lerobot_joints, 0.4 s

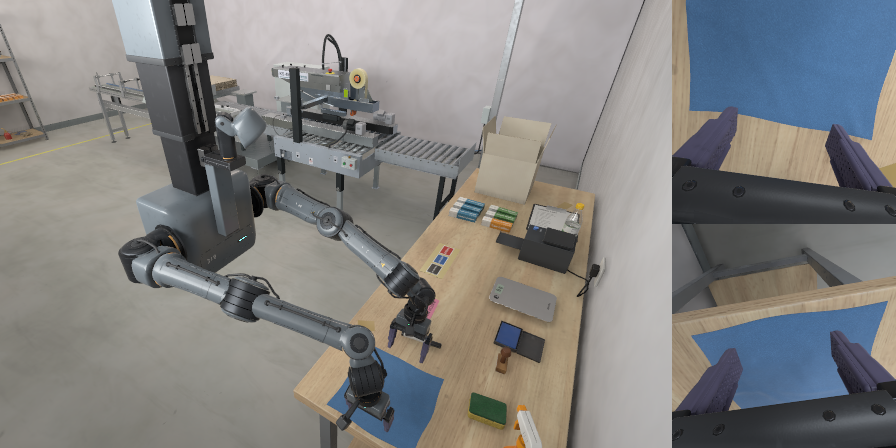R joints 93 -3 -139 23 -57 55 43, 693 -130 970, 0 21 -98, -100 0 0, 94. L joints 93 -5 -141 24 -54 56 -133, 693 114 969, 0 -20 -98, -100 0 0, 94. Torso joints 440. Base. Camera 910 -649 1898, -45 72 -53, 85 53 0
{"right_j1.pos": 93.0, "right_j2.pos": -3.2, "right_j3.pos": -138.9, "right_j4.pos": 23.5, "right_j5.pos": -57.3, "right_j6.pos": 54.8, "right_j7.pos": 43.0, "right_grip.pos": 100, "left_j1.pos": 93.2, "left_j2.pos": -4.7, "left_j3.pos": -140.9, "left_j4.pos": 23.9, "left_j5.pos": -54.4, "left_j6.pos": 56.0, "left_j7.pos": -132.8, "left_grip.pos": 100, "t1.pos": 439.9, "forward.pos": 0.0, "left.pos": 0.0, "turn_left.pos": 0.0}

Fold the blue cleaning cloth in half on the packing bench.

{"right_j1.pos": 91.7, "right_j2.pos": -3.5, "right_j3.pos": -139.2, "right_j4.pos": 22.8, "right_j5.pos": -56.1, "right_j6.pos": 54.4, "right_j7.pos": 43.8, "right_grip.pos": 50, "left_j1.pos": 92.3, "left_j2.pos": -4.5, "left_j3.pos": -139.6, "left_j4.pos": 24.4, "left_j5.pos": -54.4, "left_j6.pos": 54.2, "left_j7.pos": -133.0, "left_grip.pos": 57, "t1.pos": 439.9, "forward.pos": 0.0, "left.pos": -0.1, "turn_left.pos": 0.0}
